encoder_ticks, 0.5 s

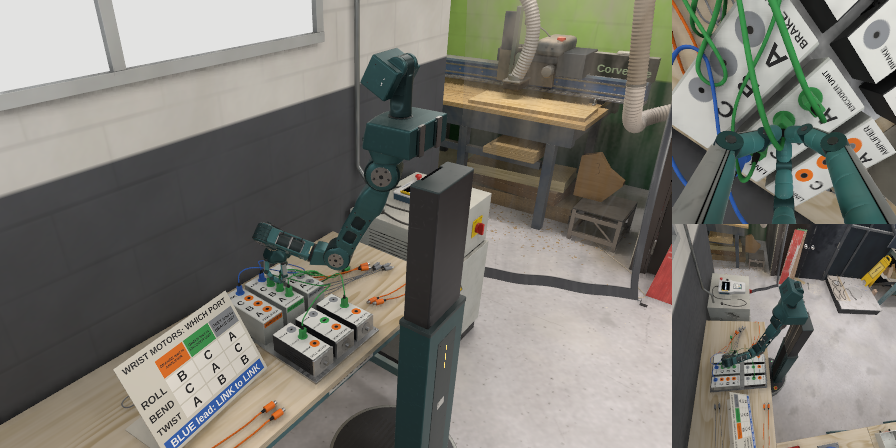R joints -26 19 89 -43 -110 -94, 466 107 159, 1 0 -100, -26 96 0, 4, tips 0 -12 152, 8 5 151, -8 4 151. Torso joints 839. Base. Camera -713 1184 1252, 56 -67 -48, -78 -63 -2
1757,2266,3056,1564,799,981,4,0,-12,152,8,5,151,-8,4,151,839,0,0,2048

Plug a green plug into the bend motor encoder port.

1757,2266,3058,1564,797,980,23,0,-20,152,17,10,153,-17,10,152,839,0,0,2048
